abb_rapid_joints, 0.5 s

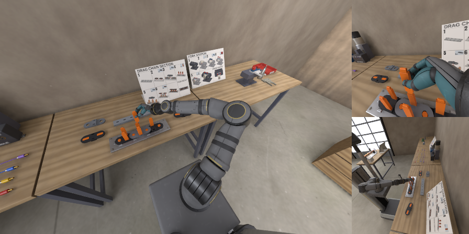R joints 70 58 81 118 -13 7 15, 524 133 181, 3 83 -56, 100 -2 2, 7, tips 13 30 104, 17 49 105, 3 49 105. Torso joints 535. Base. Head -26 49. Camera 10 124 685, 60 -29 -75, -44 -90 0
MoveAbsJ [69.5,57.7,81.1,117.7,-13.4,6.8,14.6], vmax, fine, tool0;
g_MoveTo 6.9;
Set_thumb [12.9,29.5,104.3];
Set_index [17.5,49.0,105.2];
Set_middle [3.3,49.1,104.9];
Set_torso [535.2];
Set_base [0.0,0.0,0.0];
Set_head [-25.8,48.6];

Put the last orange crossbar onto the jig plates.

MoveAbsJ [83.5,74.3,76.0,121.1,-21.5,12.1,1.0], vmax, fine, tool0;
g_MoveTo 3.8;
Set_thumb [13.0,31.8,104.5];
Set_index [17.4,48.0,104.6];
Set_middle [3.4,48.6,104.5];
Set_head [-25.7,48.7];
